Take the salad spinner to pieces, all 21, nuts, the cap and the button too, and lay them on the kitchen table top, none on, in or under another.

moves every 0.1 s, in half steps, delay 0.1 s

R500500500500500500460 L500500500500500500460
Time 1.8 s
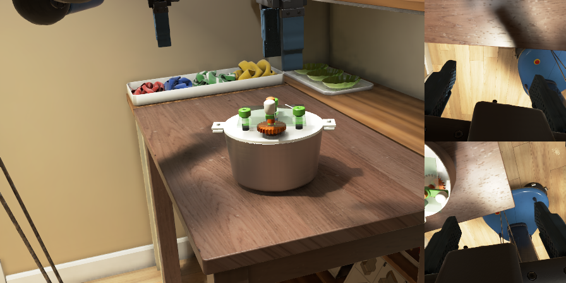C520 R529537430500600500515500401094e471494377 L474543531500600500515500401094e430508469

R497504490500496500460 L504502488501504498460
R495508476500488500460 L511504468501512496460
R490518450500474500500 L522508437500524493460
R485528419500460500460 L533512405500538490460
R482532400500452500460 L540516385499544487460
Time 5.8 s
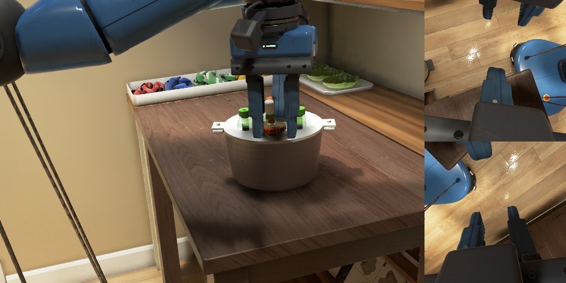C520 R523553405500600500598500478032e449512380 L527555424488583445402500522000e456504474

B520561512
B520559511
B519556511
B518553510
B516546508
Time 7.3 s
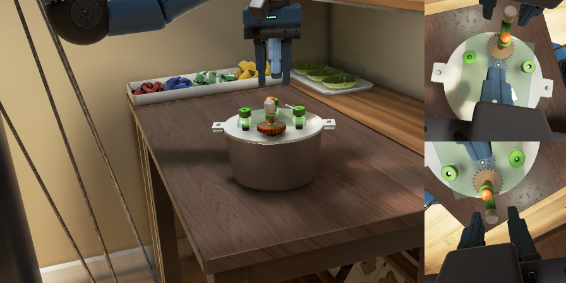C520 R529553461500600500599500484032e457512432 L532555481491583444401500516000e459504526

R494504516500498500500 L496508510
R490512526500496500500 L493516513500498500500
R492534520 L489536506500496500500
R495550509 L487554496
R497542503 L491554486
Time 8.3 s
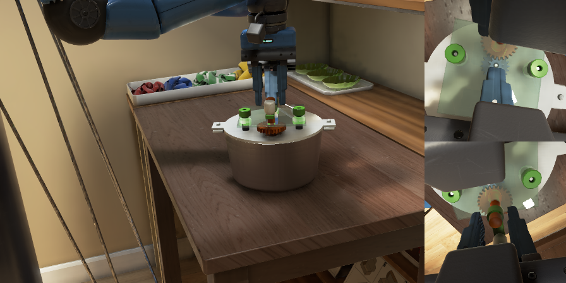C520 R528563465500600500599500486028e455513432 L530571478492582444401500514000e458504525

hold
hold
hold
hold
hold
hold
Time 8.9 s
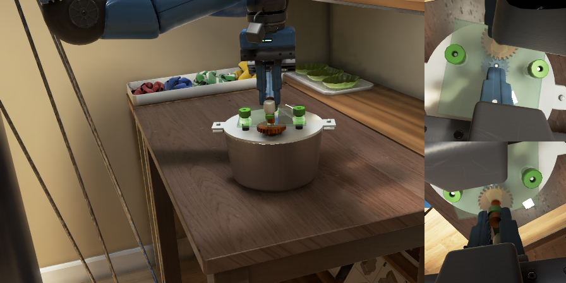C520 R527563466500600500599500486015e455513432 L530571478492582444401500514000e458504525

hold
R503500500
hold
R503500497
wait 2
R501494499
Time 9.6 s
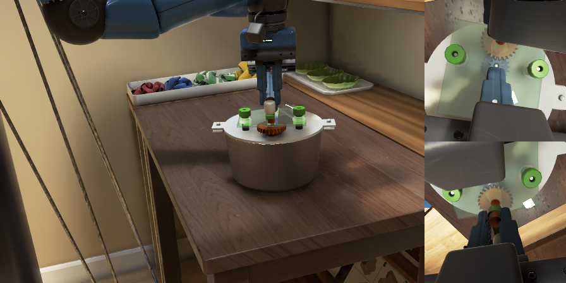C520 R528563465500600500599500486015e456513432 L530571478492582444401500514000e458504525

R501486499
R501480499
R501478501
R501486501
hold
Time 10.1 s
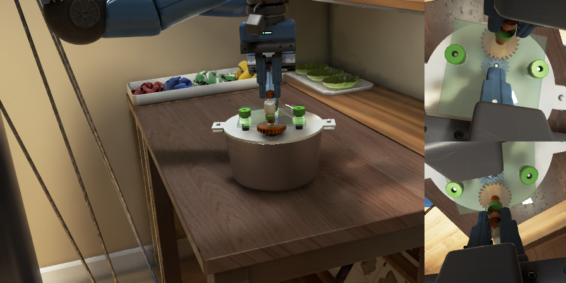C520 R528559465500600500599500486015e456513432 L529571478492582444401500514000e458504525

R501500499
hold
R501498499
R501482499500498500500
R498468490500494500500
R490468455500488500500
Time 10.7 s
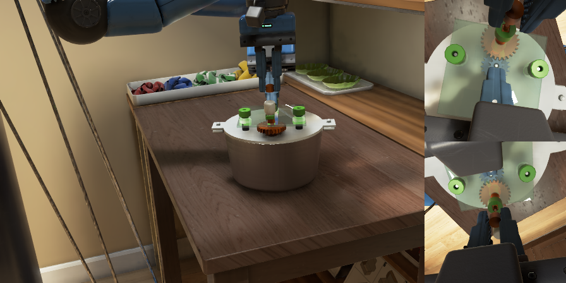C520 R527555465500600500599500488015e456513432 L530571478492582444401500514000e458504525

R480480419501484501500
R476514405501484501500
R478552409499484501500
R484586431497482500500
R490610455499482499500 L499504499
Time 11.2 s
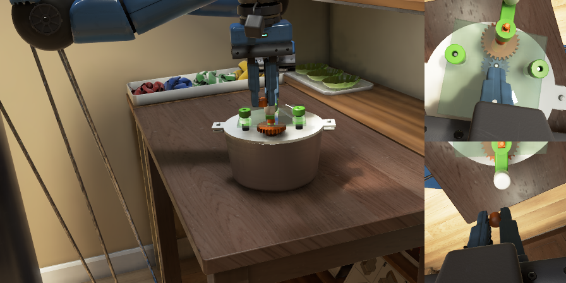C520 R522563443499600501600501504015e444513427 L530571478492583444401500514000e458504525

R493620472499482499500 L499486499
R496622480499482499500 L499466504503500500538
R495620487499482499500 L504454534515500498500
R495618493499482499500 L509458568527500497500
R497600497500486497500 L511482586531500496500
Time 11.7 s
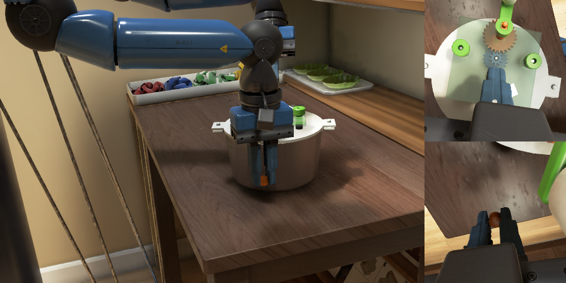C520 R520596437499600500598501521015e445513427 L531562486494588454401500514003e456505526

R499578499501488499500 L511508589531500496500
R500550500 L507522563524500498500
R501526501 L506524532514500499500
R500510500 L502514513508500500500
hold
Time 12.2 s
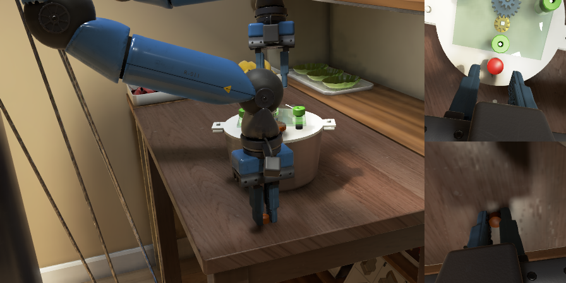C520 R521609437500600500596500527015e450513428 L533566500496595470401500514038e456505527

hold
hold
hold
hold
R499502501
hold
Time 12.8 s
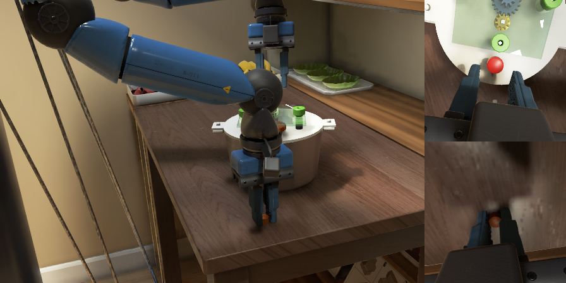C520 R520609437500600500596500527015e450513428 L532566500496596471401500514038e456505527

hold
R499502501500500500517 L498524493
L498544487
L500536489
L501520493499502499500
L500510497
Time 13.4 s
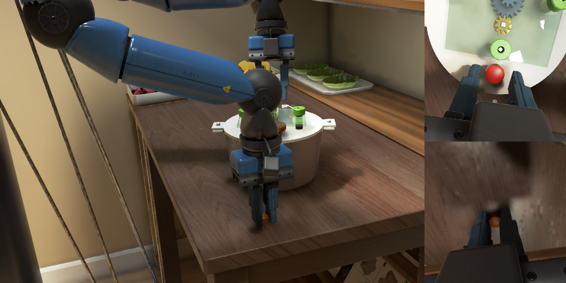C520 R520609437500600500596500527021e450513428 L532573497496596471401500514038e457505526

hold
hold
L499498499500500500462
hold
hold
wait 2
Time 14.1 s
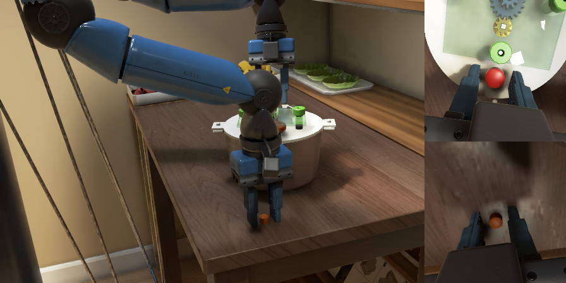C520 R520609437500600500596500527032e450513428 L532574497496595470401500515031e456505526

hold
hold
hold
R500484500
R500464500500500500468
R499434501500506500500
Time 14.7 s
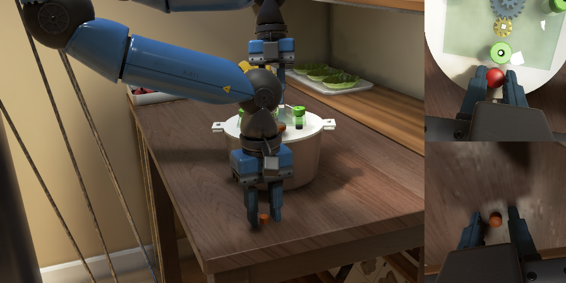C520 R520606437500600500596500527032e448513428 L532574497496595470401500515023e456505526

R500406503501514501500
R500390506501516501500
R502386510501516501500
R504384517503518500500
R505386524503518500500
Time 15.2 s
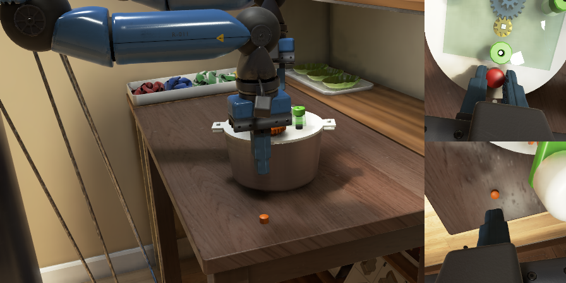C520 R520578439500600502599499514000e441513427 L532574497496595470401500515023e456505526

R509394541503518503500
R515406560503518503500
R522440585501516501500
R524474607501516501500
R525492612501518501500
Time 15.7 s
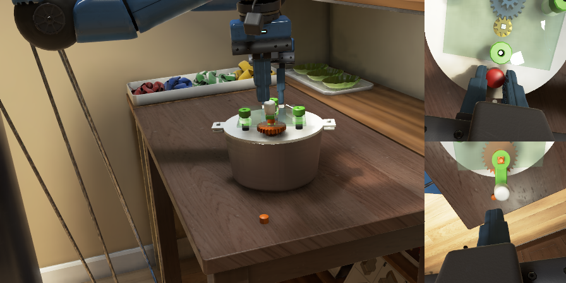C520 R524555456501600503600499497000e451513429 L532574497496595470401500515023e456505526

R523502605504516501500
R516524574504512501500
R509548541503508500500
R505568518
R502576507
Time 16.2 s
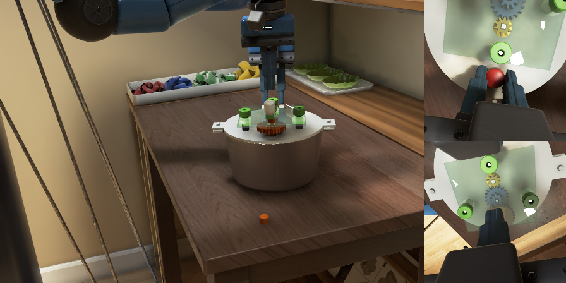C520 R529562476500600505599500486000e459512434 L532574497496595470401500515023e456505526

R500556503
R500530503
R499516501
R500514500
hold
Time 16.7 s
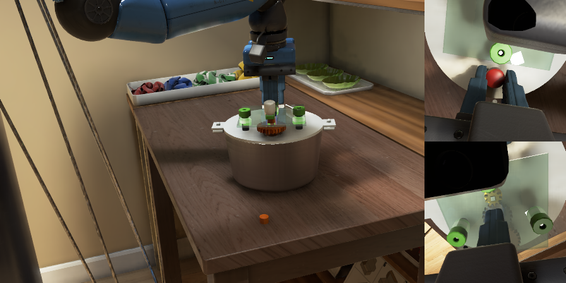C520 R529572477501600505599500486000e459512435 L532574497496595470401501515023e457505526

hold
L500492500
L500484500
L500480500
L501484501
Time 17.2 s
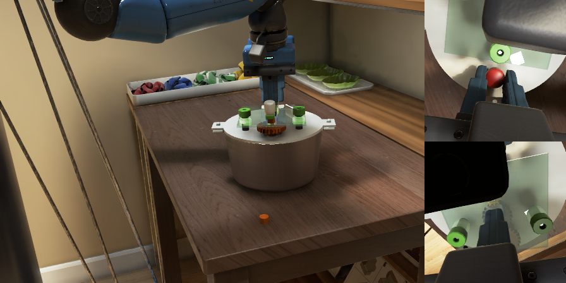C520 R529572477501600505599500486000e459512435 L532572497496595470401500515023e456505526

hold
hold
L503500500
hold
L503498500
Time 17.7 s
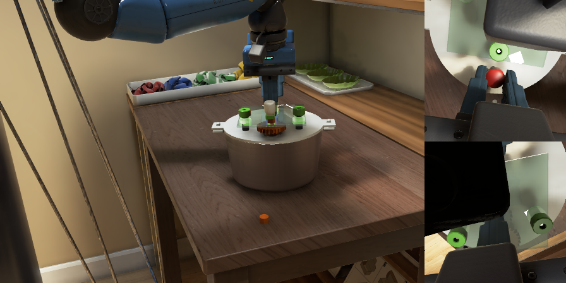C520 R529572477501600505599500486000e459512435 L532570497496595470401500515023e456505526

L503488500
L500476506500498500500
L490476537501490501500
L480488569500482500500
L477524584499478501500
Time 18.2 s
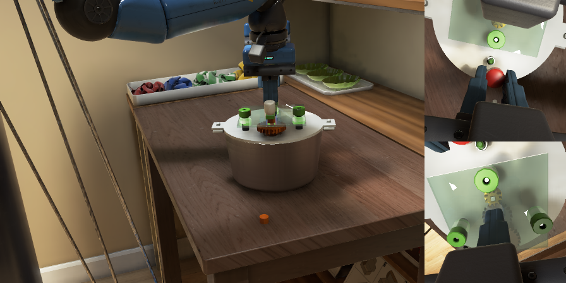C520 R529572477501600505599500486000e459512435 L529565505499596470400501507023e451507529

R500512500 L477564582499478501500
R500494500 L484592564500476500500
R499468499500500500536 L490606543503476500500
R500434492497500500500 L494612527503476500500
R498418479 L496612516501476499500
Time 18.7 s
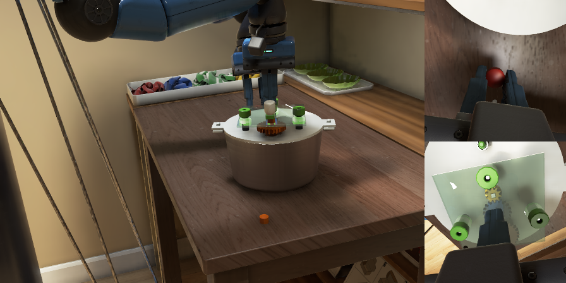C520 R529565476501600504599500486000e459512434 L525590521504595470401499485023e447509534

R494440456496500502500 L498594509501480499500
R490474440493500502500 L497572503501486499500
R494504454 L500546500501492499500
R498520479 L501524499
R500516494 L501510499
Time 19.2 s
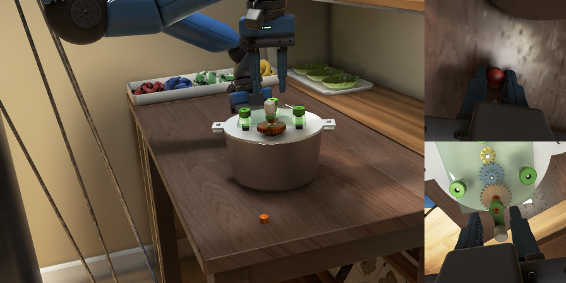C520 R527559465500600501599500486036e456513432 L525608522508596471404500473023e455506534

hold
hold
hold
L500500500
hold
hold
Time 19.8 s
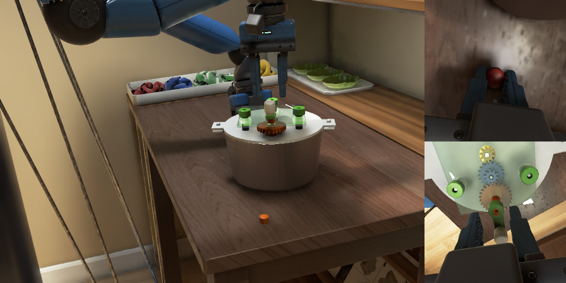C520 R527560465500600500599500486036e456513432 L525608522508596472404500473023e455506534

hold
R500518500 L500500500500500500515
R500534500
R500532500
R500520500
R500508500
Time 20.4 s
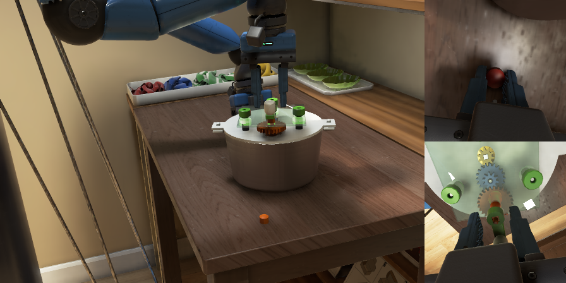C520 R528566465500600500599500486036e455513432 L525608522508596471404500473026e455506534

hold
hold
R500500500499498501464
hold
R500500500500500500500
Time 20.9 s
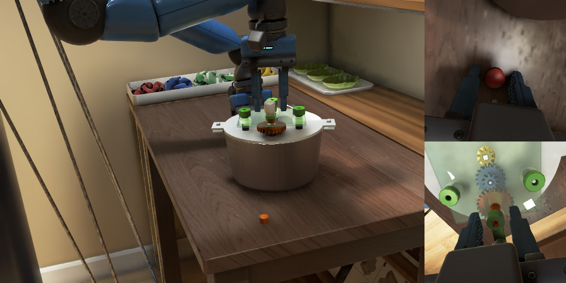C520 R528566465499600500599501486028e456513432 L525608522508596472404500473038e455506534

hold
hold
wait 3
R500490500
R500478500
R500466500
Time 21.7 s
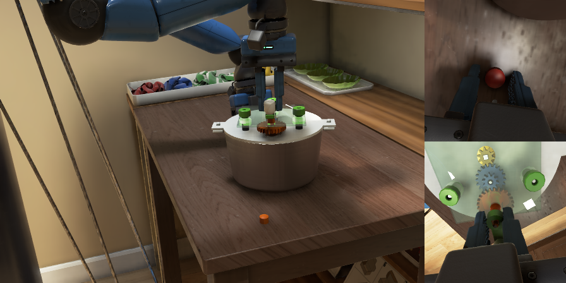C520 R528565465500600500599500486021e456513432 L525608522508596472404500473038e455506534

R497460494500504500500
R485466470500520500500
R468478440500536500500 L500498500
R454506420500546500500 L500488500
R449538410499554501500 L500470500500502500490
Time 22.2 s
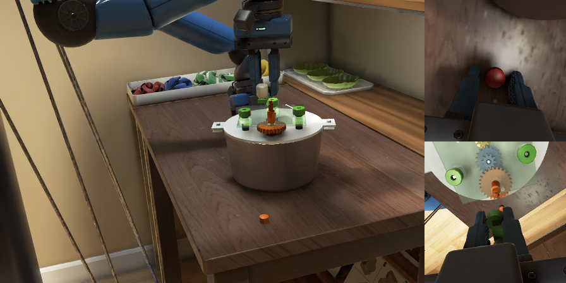C520 R523557456500600501594500467021e447513428 L525608522508596471404500473038e454506534

R454566417497556500500 L499440499507510501500
R462588432499554499500 L498412496514518502500
R472604450499554499500 L502394489516522504500
R480612465499556499500 L506390479517524505500
R488616478499556499500 L512396460519526503500
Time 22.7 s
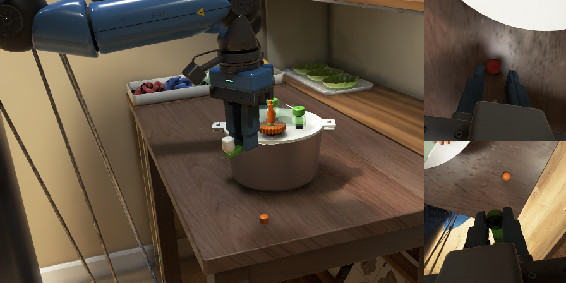C520 R512580438500600500565500424021e433512426 L525586520503598481401501487028e446509531

R494616486500554500500 L519408441520526502500
R498598493500544500500 L524432424518526501500
R498574496499534499500 L526456413516524501500
R499546499500520497500 L521478427513518501500
R500524500 L515492454508510500500
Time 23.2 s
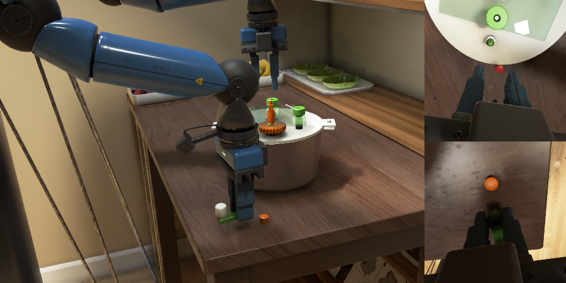C520 R510606435500600500527500404021e439513427 L531567501500600498401500511028e454506522

R500510500500500500500 L506498479
hold
R499500501
hold
R500500500500500500515 L500502500
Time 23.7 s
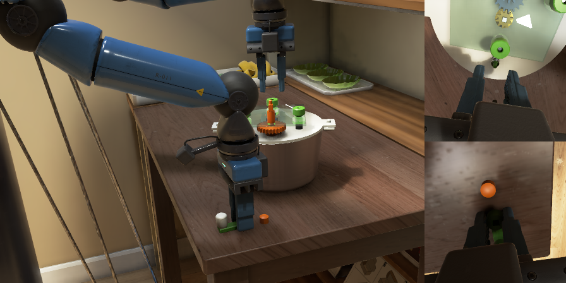C520 R510608435500600500527500404021e440513427 L532566497500600500401500513028e455505521

L500514500500502500500
L500528500
L500542500
L500550500
L500538500
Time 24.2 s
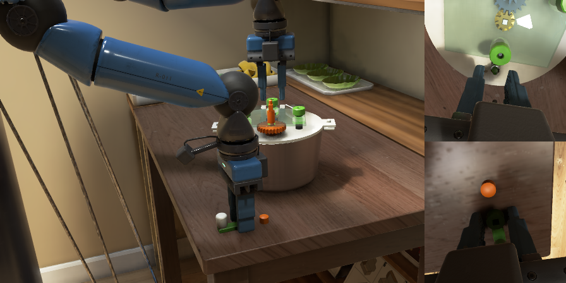C520 R510608435500600500526500404036e440513427 L532574497500600500401500514028e457504520

L500522500
L500510500
hold
hold
L499500501500500500472
